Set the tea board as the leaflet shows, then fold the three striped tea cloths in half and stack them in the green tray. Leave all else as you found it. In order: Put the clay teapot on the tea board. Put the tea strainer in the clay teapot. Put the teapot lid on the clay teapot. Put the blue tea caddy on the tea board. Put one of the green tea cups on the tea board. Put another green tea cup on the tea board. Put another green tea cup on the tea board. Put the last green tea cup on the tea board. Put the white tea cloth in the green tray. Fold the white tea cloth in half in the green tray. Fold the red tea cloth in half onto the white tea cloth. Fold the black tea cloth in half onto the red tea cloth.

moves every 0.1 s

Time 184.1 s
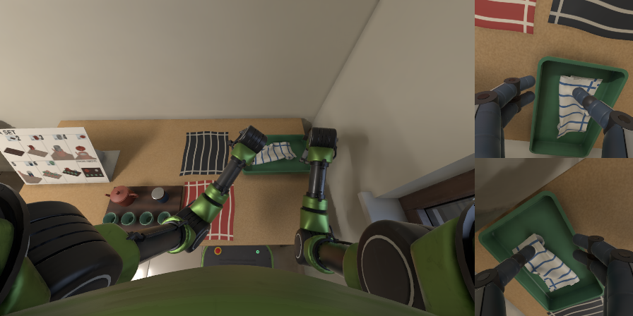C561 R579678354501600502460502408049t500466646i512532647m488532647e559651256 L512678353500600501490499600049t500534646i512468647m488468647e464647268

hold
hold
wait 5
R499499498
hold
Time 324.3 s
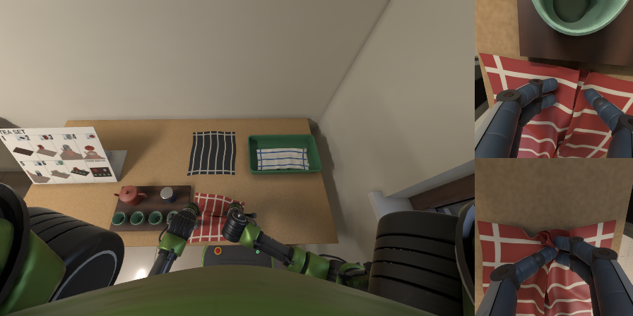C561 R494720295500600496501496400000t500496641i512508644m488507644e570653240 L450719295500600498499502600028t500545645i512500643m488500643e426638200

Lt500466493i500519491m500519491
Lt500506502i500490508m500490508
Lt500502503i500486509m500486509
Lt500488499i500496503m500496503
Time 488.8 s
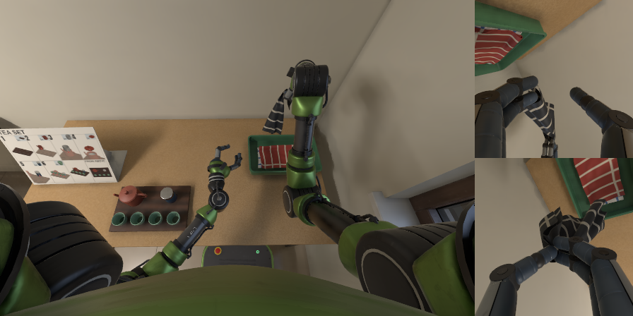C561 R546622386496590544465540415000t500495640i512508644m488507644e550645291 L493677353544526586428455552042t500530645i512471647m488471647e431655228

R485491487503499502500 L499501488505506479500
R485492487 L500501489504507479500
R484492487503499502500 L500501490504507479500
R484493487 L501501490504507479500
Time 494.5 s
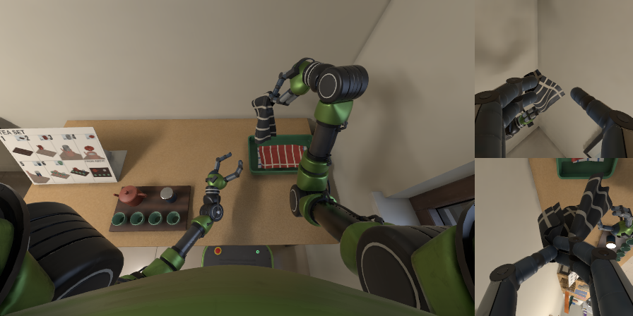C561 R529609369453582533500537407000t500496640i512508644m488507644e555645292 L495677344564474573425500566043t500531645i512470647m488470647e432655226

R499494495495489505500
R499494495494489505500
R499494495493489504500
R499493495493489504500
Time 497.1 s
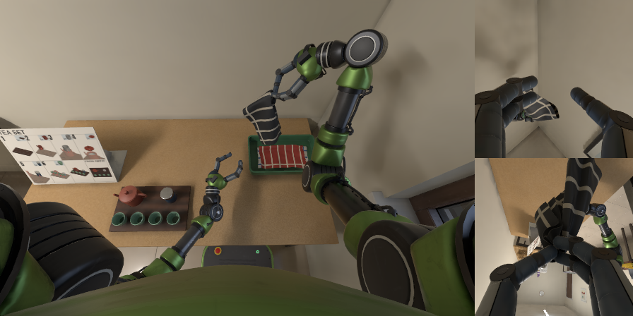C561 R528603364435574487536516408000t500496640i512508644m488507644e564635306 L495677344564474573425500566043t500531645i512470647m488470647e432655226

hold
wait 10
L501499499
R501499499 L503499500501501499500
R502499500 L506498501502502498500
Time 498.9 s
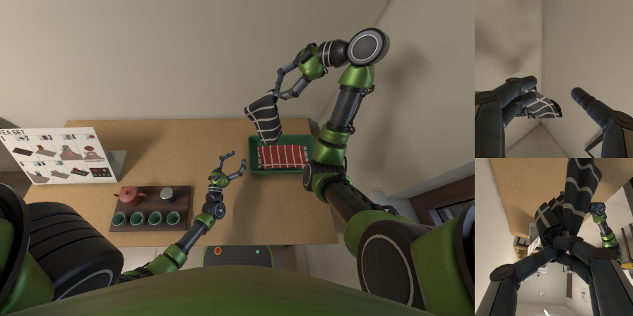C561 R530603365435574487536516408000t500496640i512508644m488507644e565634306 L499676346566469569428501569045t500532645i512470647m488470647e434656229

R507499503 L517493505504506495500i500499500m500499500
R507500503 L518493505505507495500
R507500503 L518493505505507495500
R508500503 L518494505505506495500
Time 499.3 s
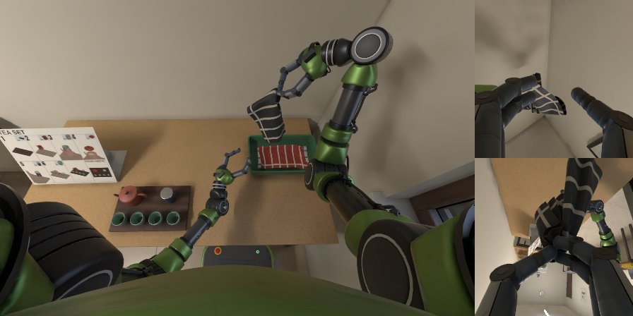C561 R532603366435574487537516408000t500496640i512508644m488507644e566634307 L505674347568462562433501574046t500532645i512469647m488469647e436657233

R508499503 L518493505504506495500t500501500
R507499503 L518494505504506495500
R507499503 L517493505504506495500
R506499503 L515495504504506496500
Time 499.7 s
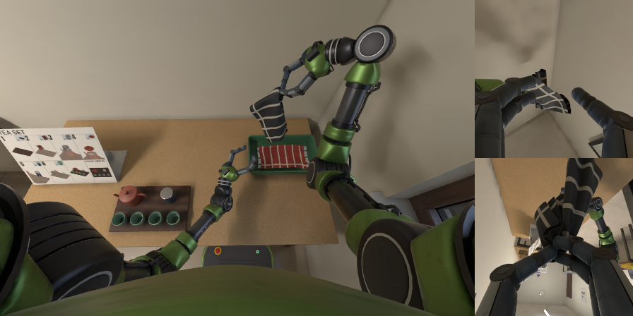C561 R535603368435574487536516408000t500496640i512508644m488507644e567633307 L511672349570455556438501578046t500532645i512469647m488469647e440657239

R505499503 L513495504504505496500i500499500m500499500
R504499502 L510496503503504497500
R503499501 L509496502502503497500
R502499500 L506497501
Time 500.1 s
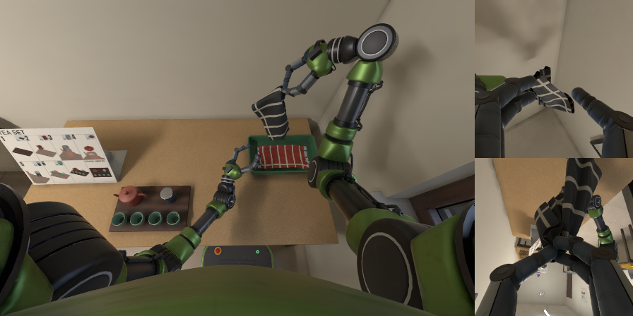C561 R536603369435574487536516408000t500496640i512508644m488507644e568632308 L514671350571451551442500581047t500532645i512468647m488468647e443658243

R501499499 L505497501501502499500
R501499499
hold
hold
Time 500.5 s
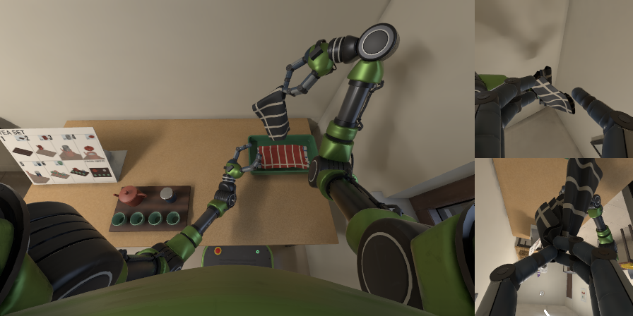C561 R537603369435574487536516408000t500496640i512508644m488507644e568632308 L515670351571450550443500582047t500532645i512468647m488468647e443658244

hold
hold
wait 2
R498499499 L499499499
hold
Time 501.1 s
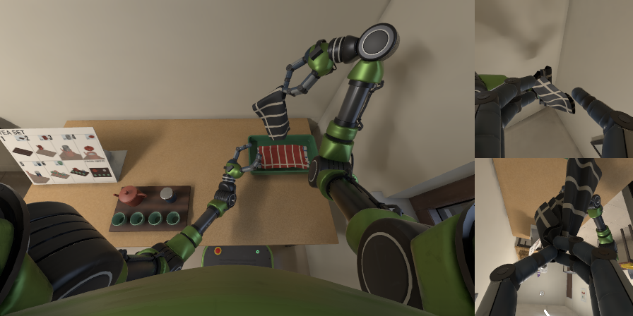C561 R537603369435574487536516408000t500496640i512508644m488507644e568632308 L515670351571450550443500582047t500532645i512468647m488468647e443658244

hold
hold
hold
hold
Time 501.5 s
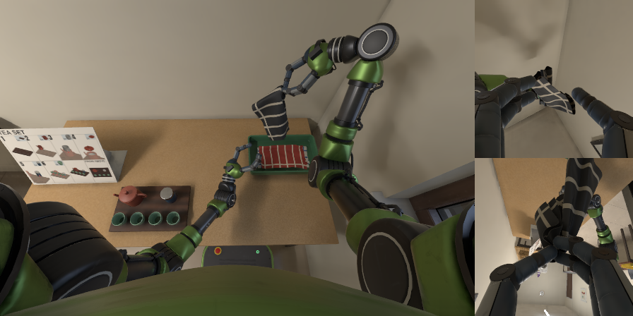C561 R536603369435574487536516408000t500496640i512508644m488507644e568632308 L515670351571450550443500582047t500532645i512468647m488468647e443658244

hold
hold
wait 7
R499499498 L499498497
R499498498 L498497496498499500500
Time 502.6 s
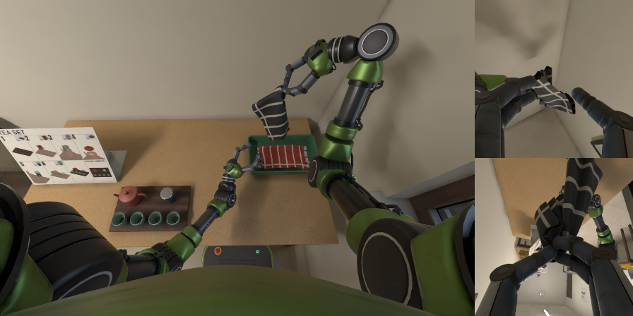C561 R536603369435574487536516408000t500496640i512508644m488507644e568632308 L515670351571450550443500582047t500532645i512468647m488468647e443658244

R499497497 L497496496496498500500
R499495497 L497495498494497501500
R500494496 L497494500492497501500
R500493496 L497494501489497501500
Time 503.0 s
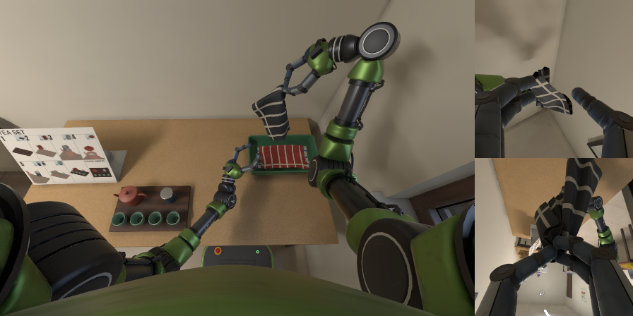C561 R536602368434574487536516408000t500496640i512508644m488507644e568632308 L515669350570454554441504580047t500532645i512468647m488468647e441658241

R500492495 L496493502487498501500
R499490495 L495491503486500501500t500499500i500501500m500501500
R499489495 L495491504486502501500t500500501
R499488494 L495490504486504501500t500499500
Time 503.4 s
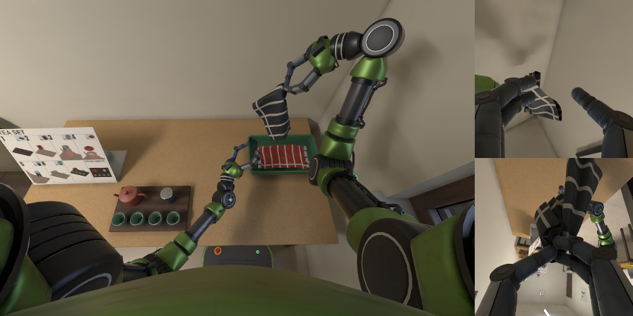C561 R536599367435574487536516408000t500496640i512508644m488507644e569631309 L513667352570463561440516578046t500532645i512469647m488469647e438657236

R499488494 L495490504487507501500
R500488494 L495489504488509500500
R500488494 L495489504490511499500
R500488494 L496489504491512498500
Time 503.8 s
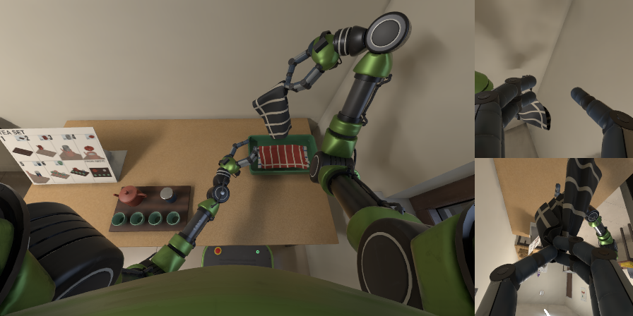C561 R536596366435574487536516408000t500496640i512508644m488507644e569629311 L512664353575472560446527580045t500531645i512469647m488469647e437657233

R500488494 L497489504493513498500
R499488494 L497489504494514499500
R499489494 L498490504495514499500
R499490494 L499491503495515499500
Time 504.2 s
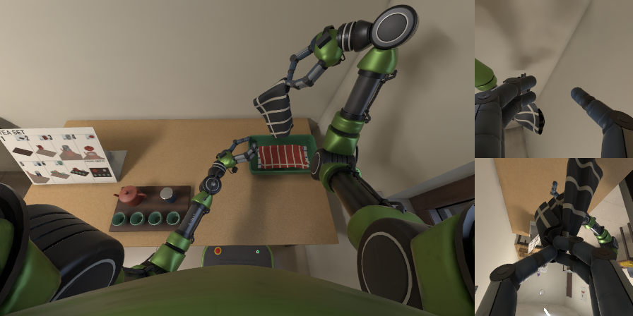C561 R536592364435574487536516408000t500496640i512508644m488507644e570627312 L511661355583475550459534585045t500531645i512469647m488469647e439657233

R500490495 L500491503496515499500i500501500m500501500
R500490495 L500491503497515499500
R500490495 L501491503498515499500
R500491495 L501492502498515498500
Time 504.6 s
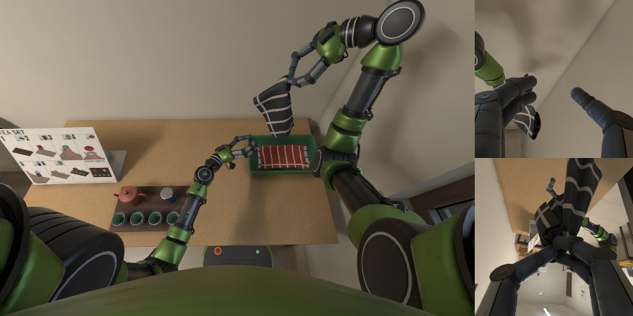C561 R536589363435574487536516408000t500496640i512508644m488507644e570626313 L512658356590476536474538589045t500531645i512470647m488470647e442657237

R499491495 L502491502499515498500t500496499i500503499m500503499
R499491495 L502492502499515498500t500499500i500501500m500501500
R499492495 L503492502500515498500
R500493496 L503493501501515497500
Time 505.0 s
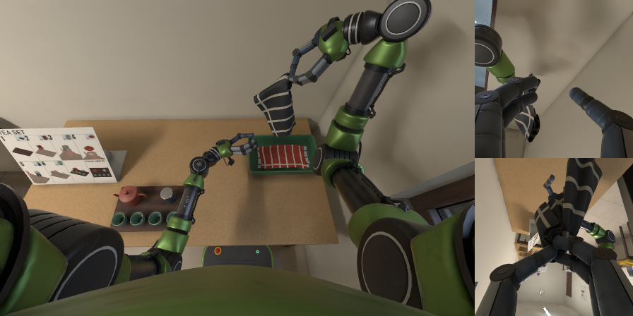C561 R536586362435574487536516408000t500496640i512508644m488507644e571624314 L513656356594474521491540591042t500530645i512471646m488471646e444658244

R500495497 L503493501502515496500
L503493501502515496500
L503493501503515496500
L504493501503514496500
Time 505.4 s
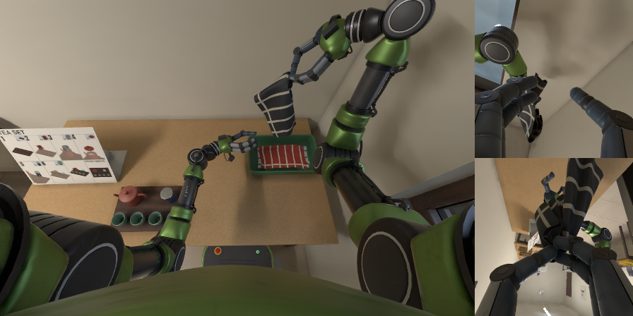C561 R536585361435574487536516408000t500496640i512508644m488507644e571624315 L514654357595469505508538592043t500530645i512471647m488471646e445658252

L504494501503514495500
L504494501503514494500t500499500i500501500
L503494501504514493500m500501500
L504494501504513493500
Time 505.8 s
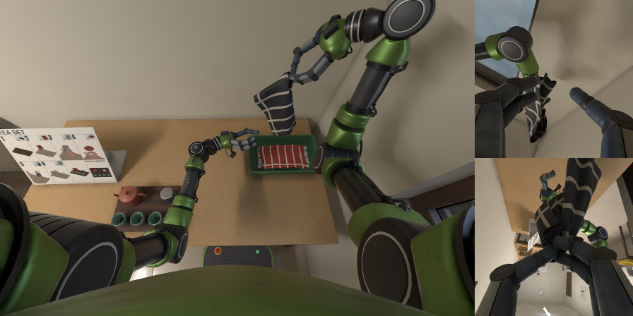C561 R536585361435574487536516408000t500496640i512508644m488507644e571624315 L515652357592464489524534591042t500530645i512471647m488471646e447656262

L504494501504513492500
L504495500504512492500
L504495500504512491500
L504495500504511491500
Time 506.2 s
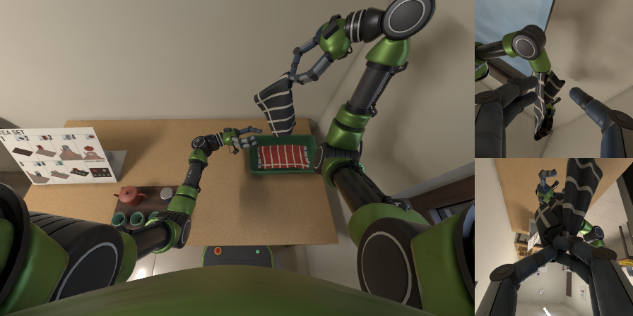C561 R536585361435574487536516408000t500496640i512508644m488507644e571624315 L517650357586456474540527588041t500529645i512471647m488471646e448654271

L505495500504511490500
L505495500503510489500
L505495500503510488500
L505495500503509488500
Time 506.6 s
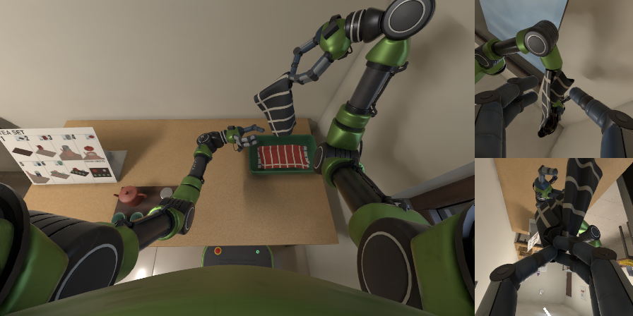C561 R536585361435574487536516408000t500496640i512508644m488507644e571624315 L518649357577448463552518583041t500529645i512471647m488471646e451651281

L505495499503507488500
L505495499503506488500
L504495499502505489500
L503495499502504490500
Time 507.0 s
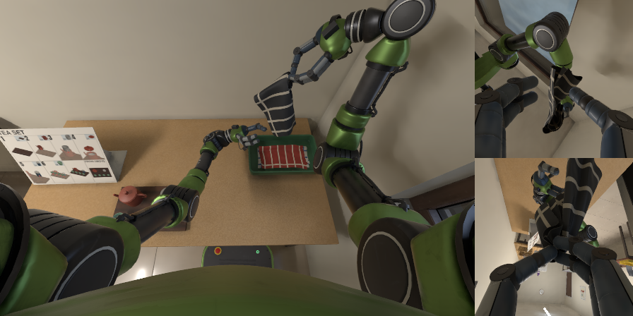C561 R536585361435574487536516408000t500496640i512508644m488507644e571624315 L520647357566439456560508579041t500529645i512471647m488471646e454647289

L503496499501502491500
L502497499501501492500
L502498499500501494500
L501498499500501496500
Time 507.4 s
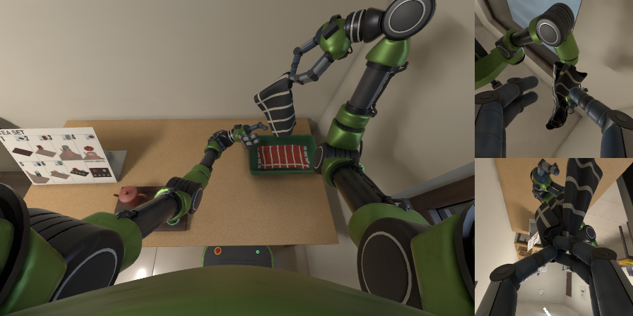C561 R536585361435574487536516408000t500496640i512508644m488507644e571624315 L520646357559434454562501578041t500529645i512471647m488471646e457643294

hold
hold
L499499498
hold
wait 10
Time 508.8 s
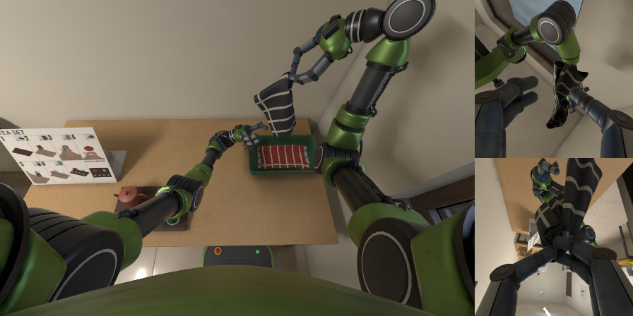C561 R536585361435574487536516408000t500496640i512508644m488507644e571624315 L521646357558433453563500578041t500529645i512471647m488471646e457643295

L501497498
L503496497
L506493496
L509490495t500501500
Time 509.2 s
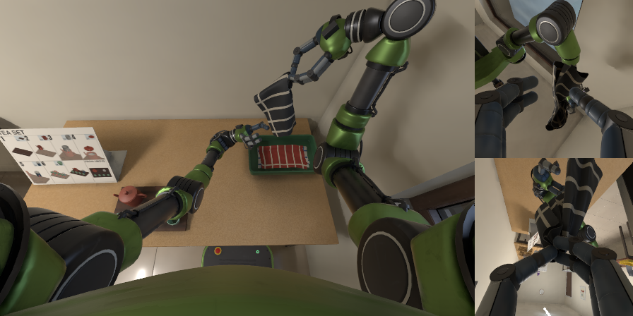C561 R536585361435574487536516408000t500496640i512508644m488507644e571624315 L522645356558433453563500578041t500529645i512471647m488471646e458643294

L512488495
L513486494
L513485492
L513485491t500499500
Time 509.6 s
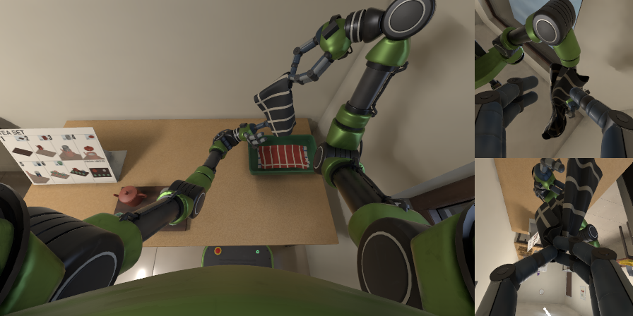C561 R536585361435574487536516408000t500496640i512508644m488507644e571624315 L526641355558433453563500578042t500530645i512471647m488471646e458645291

L512485491
L511486491
L509487491
L508488491i500501500
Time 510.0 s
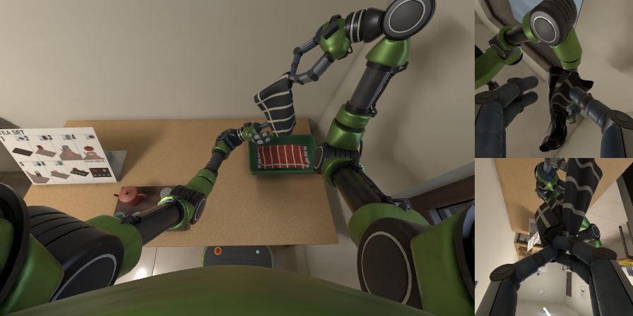C561 R536585361434574487536516408000t500496640i512508644m488507644e571624315 L530636352558433453563500578041t500529645i512472647m488471646e459647287

L506490493
L505492494
L504494495
L503495496
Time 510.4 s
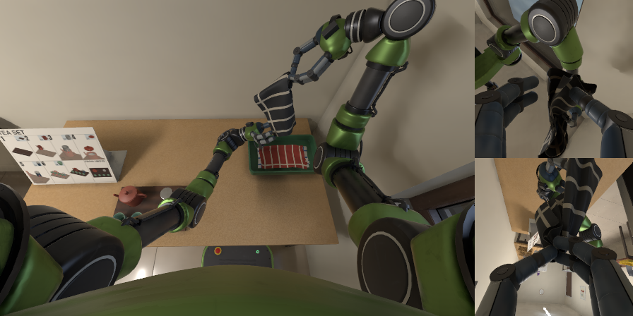C561 R536585361434574487536516408000t500496640i512508644m488507644e571624315 L532634351558433453563500578040t500529645i512472647m488471646e459648285

hold
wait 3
L499499498t500498500i500502500m500502500
L499498497t500490498i500508499m500508499
L500498496t500495500i500505500m500505500
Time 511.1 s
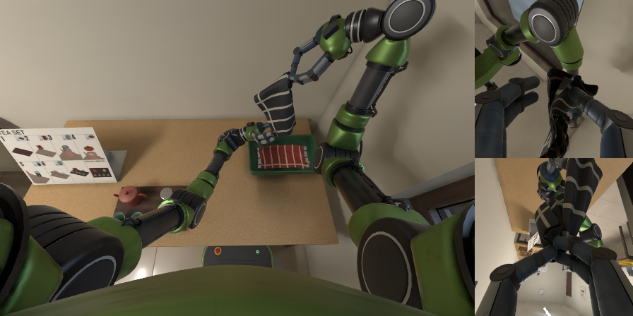C561 R536585361434574487536516408000t500496640i512508644m488507644e571624315 L532634350558433453563500578035t500526645i512475646m488474646e459648284

L500497496t500496500i500505500m500504500
Lt500497501i500504500m500504500
L499498497i500504500m500504500
Lt500496500i500504500m500504500
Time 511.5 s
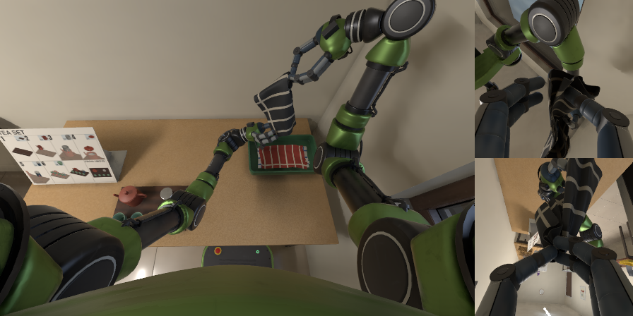C561 R536585361434574487536516408000t500496640i512508644m488507644e571624315 L533633350558433453563500578024t500521645i512480646m488479646e459649283

L499499498t500499500i500501500m500501500
Lt500491497i500506498m500506498
Lt500497500i500503500m500502500
Lt500497501i500503501m500503501
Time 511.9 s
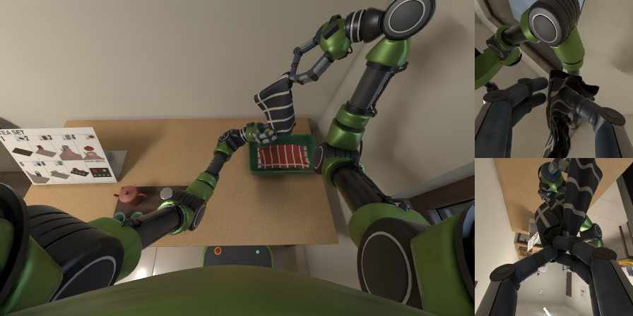C561 R536585361435574487536516408000t500496640i512508644m488507644e571624315 L533633349558433453563500578014t500515644i512485645m488484645e459649283

Lt500499501i500502501m500502501
Lt500497501i500504501m500504501
Lt500496500i500505500m500505500
Lt500496500i500505500m500505500
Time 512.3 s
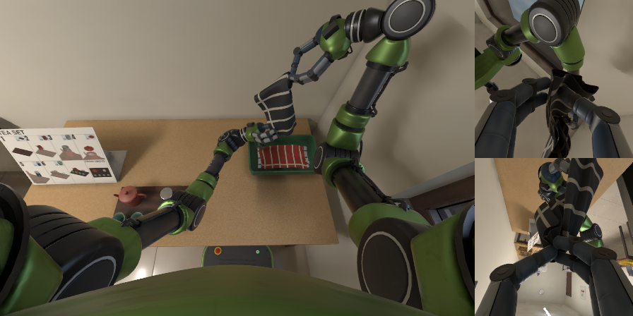C561 R536585361434574487536516408000t500496640i512508644m488507644e571624315 L533633349558433453563500578007t500512645i512489647m488487647e459649283

Lt500495500i500506500m500506500
Lt500495500i500505500m500505500
Lt500495500i500506500m500505500
Lt500495500i500506500m500506500
Lt500494499i500507499m500506499
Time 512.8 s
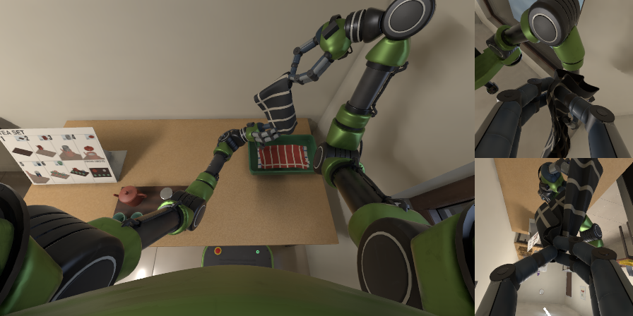C561 R536585361434574487536516408000t500496640i512508644m488507644e571624315 L533633349558433453563500578000t500509646i512493648m488492648e459649283

Lt500498499m500507499
Lt500490495i500510495m500508496
Lt500478489i500518491m500516492
Lt500469480i500525485m500524486
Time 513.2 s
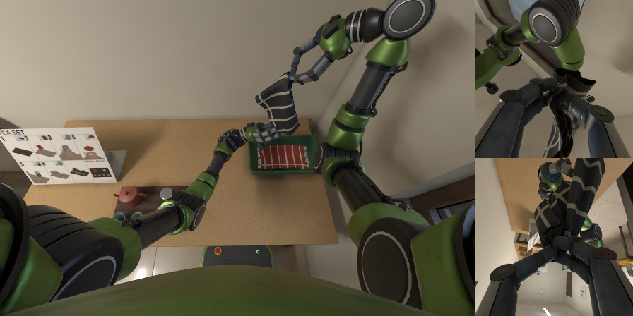C561 R536585361435574487536516408000t500496640i512508644m488507644e571624315 L533633349558433453563500578000t500508646i512496648m488495647e459649283

Lt500468478i500527484m500525485
Lt500469479
Li500526485
hold
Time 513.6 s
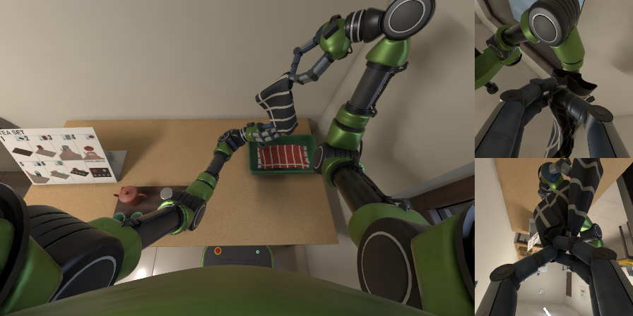C561 R536585361435574487536516408000t500496640i512508644m488507644e571624315 L533633349558433453563500578000t500506645i512496647m488495647e459649283

hold
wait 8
L499499499501499500500
R500500499501501500500 L498498499501497500500
R500500499501502500500 L496498499501494501500
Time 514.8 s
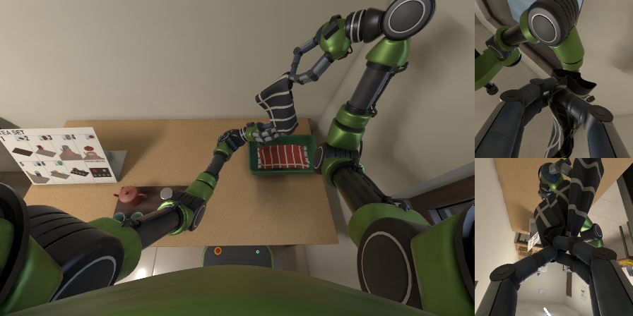C561 R537586361434574488536516408000t500496640i512508644m488507644e571624315 L533633349559433454562500579000t500506645i512496647m488495647e459649283

R501500499 L495497500502491502500
R502500499501503500500 L494497501502488502500
R503501500501503501500 L493497501502486503500
R504502500502504501500 L493496502502484503500
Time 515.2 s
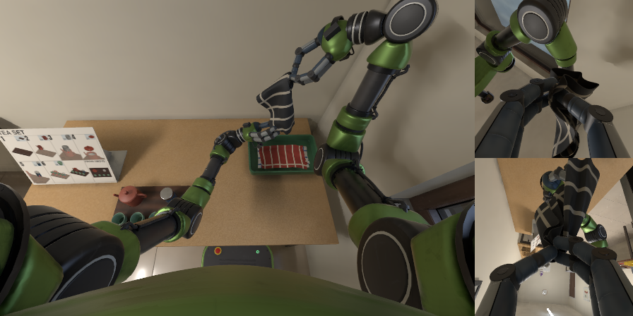C561 R538586362434574490533517407000t500496640i512508644m488507644e571625314 L531632350566436461551500586000t500506645i512496647m488495647e456651278

R504503500502504501500 L492496502502482504500
R504503500502505500500 L492495502502481504500
R504503501502505500500 L491495502502480504500
R504504501502505501500 L491494502502480504500
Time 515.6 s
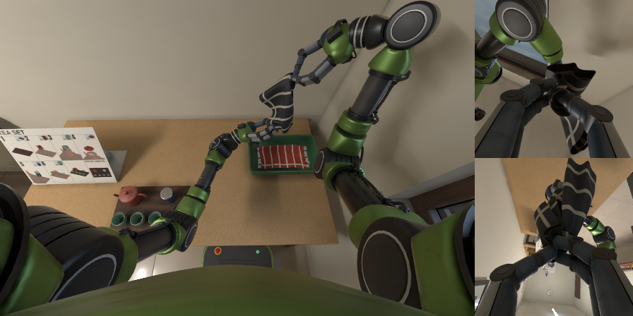C561 R539587362433574495528520406000t500496640i512508644m488507644e572627312 L529631352576440474532499595000t500506645i512496647m488495647e453654269

R504504501502505501500 L491494503501480505500
R505505501502505501500 L491494503501481505500
R505505501502505500500 L491494503500481506500
R505506501502505500500 L491494502500481506500
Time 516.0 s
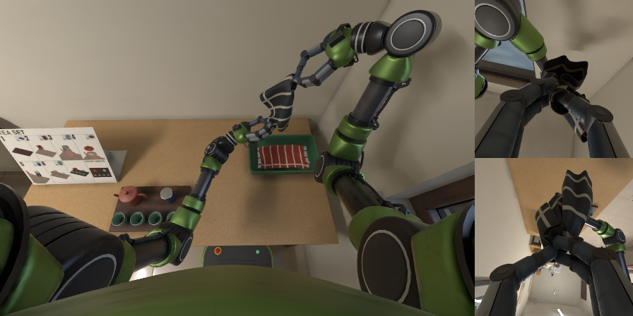C561 R541589363432573501523522405000t500496640i512508644m488507644e573629310 L526630354583446491511500599000t500506645i512496647m488495647e450656260

R504505501502505501500 L492494502500481506500
R504506501502505501500 L492493502500481506500
R504506501502505501500 L492493503499481506500
R505507501502506500500 L491493503498481507500
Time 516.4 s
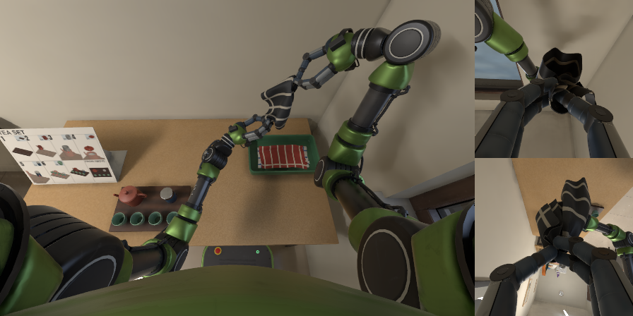C561 R542591364431573506517524404000t500496640i512508644m488507644e573631307 L524628355587452510489500599000t500506645i512497647m488495647e447658252

R505507501503506500500 L491492503498482507500
R505508501503506500500 L490491503497482507500
R505508502504506500500 L491491503497482507500
R506510502505507500500 L491490504496482507500
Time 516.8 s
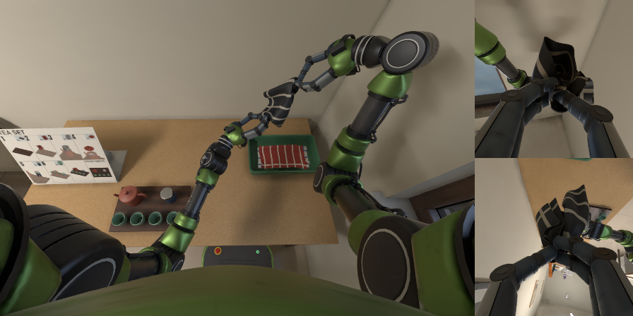C561 R544594366432572513510528404000t500496640i512508644m488507644e573635304 L521626357587460529469502595000t500506645i512497647m488495647e444658246

R506511502505507500500 L490490505495482507500
R506513503506508500500 L489488506495482508500
R506514503506508500500 L488488506495483509500
R506515504506508500500 L488487506497484511500
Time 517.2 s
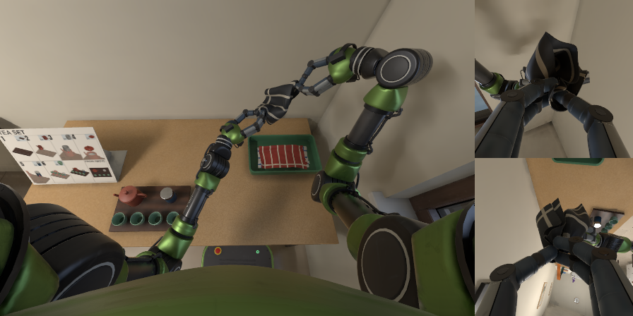C561 R547598367434571524502534406000t500496640i512508644m488507644e572639298 L518623360583470547451503587000t500506645i512497647m488495647e443658243

R506515503506508499500 L488487505498486513500
R506515503505508499500 L489487505500487515500
R505515502505507499500 L490487505500489517500
R504514502505507500500 L492487505501491518500
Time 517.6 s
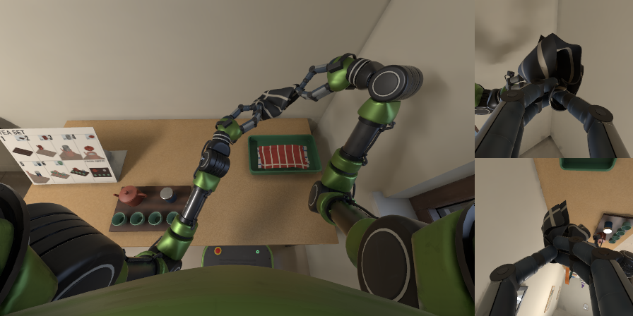C561 R549603369437570533495539408000t500496640i512508644m488507644e570644291 L515619362579484559439494579000t500505645i512497647m488495647e443658243

R503513502505506500500 L493488505501493518500
R502512501505506500500 L494489504501495519500
R501512501504506499500 L494490504501496519500
R501511500504506499500 L495489503502497520500
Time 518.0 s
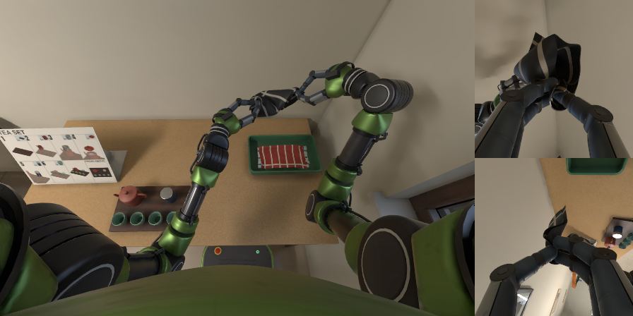C561 R550608370439568541488544411000t500496640i512508644m488507644e567648285 L513616364577500564438481576000t500505645i512497647m488495647e444658246

R500511500504506499500 L496490503502497520500
R499510500503505500500 L497490503502498520500
R499510500503504499500 L498491503502499520500
R499510500502504499500 L498490502502499520500
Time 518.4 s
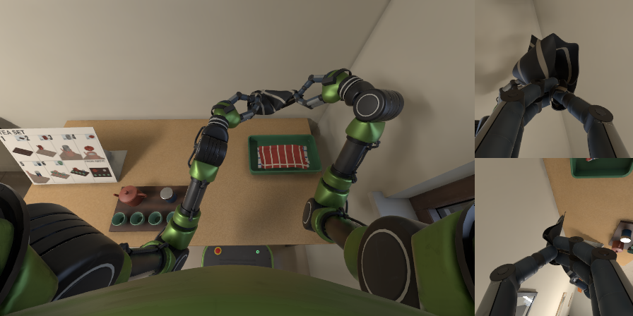C561 R550611370442567547484547413000t500496640i512508644m488507644e565650280 L512614366574516565442466574000t500505645i512497647m488495647e447658251

R499511500502504499500 L498491502502499520500
R498511500502504499500 L498490502502499520500
R498512499503504499500 L498490503501498520500
R498512499503504499500 L498490503501498520500
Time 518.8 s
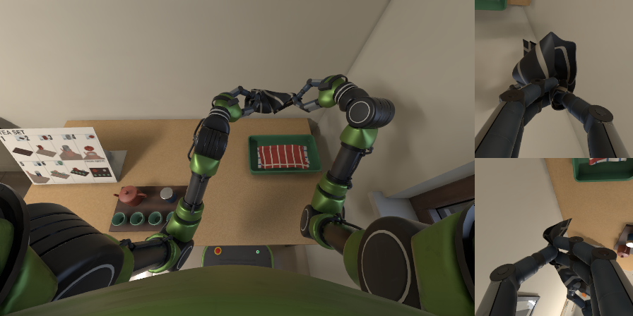C561 R550615371445566551481549415000t500496640i512508644m488507644e563652275 L511611367568531567450452572000t500505645i512497647m488495647e450657257

R498512499503504500500 L498490503501498520500
R498511500502505499500 L498490502501498520500
R497511500502505499500 L498490502500499520500
R497511499502505499500 L499489502499499520500
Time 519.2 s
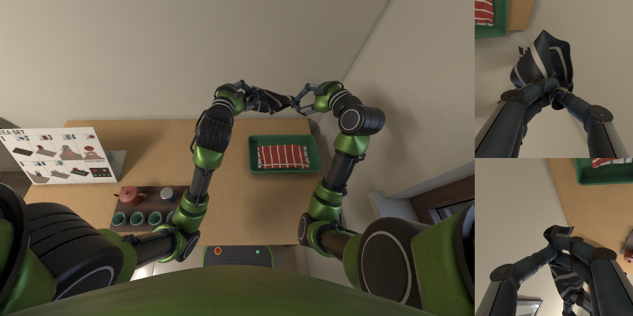C561 R549619371448565555477551417000t500496640i512508644m488507644e561654269 L510608368558545568461442571000t500505645i512497647m488495647e454656264

R497510499503505499500 L499489503498499520500
R497509499503505499500 L499489503498499520500
R497507499503505499500 L499489503497500520500
R497506498503505499500 L499489502497500520500
